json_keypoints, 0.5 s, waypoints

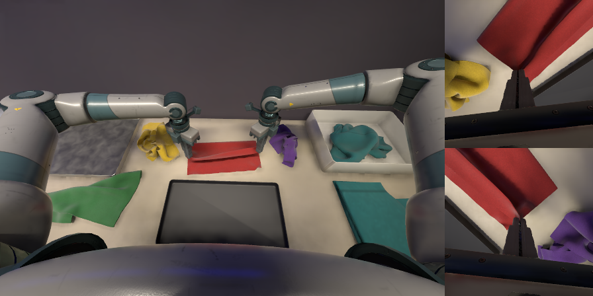R 536 -155 79, -9 -2 -100, 68 -73 -5, 2. L 500 164 76, -10 -1 -100, -51 -86 5, 2. Base. Camera 128 2 680, 56 2 -83, 3 -100 0
{"right": {"points": [547.5, -152.7, 198.4, 528.9, -146.5, 79.5, 544.0, -162.5, 78.4]}, "left": {"points": [511.4, 164.9, 195.8, 494.5, 154.7, 77.0, 505.5, 173.4, 75.8]}, "base": [0.0, 0.0, 0.000]}

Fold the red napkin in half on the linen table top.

{"right": {"points": [526.1, -155.1, 183.7, 509.7, -148.8, 64.5, 525.6, -163.5, 63.5]}, "left": {"points": [490.9, 163.4, 181.9, 476.1, 153.2, 62.8, 488.3, 171.0, 61.7]}, "base": [-0.1, 0.0, 0.000]}
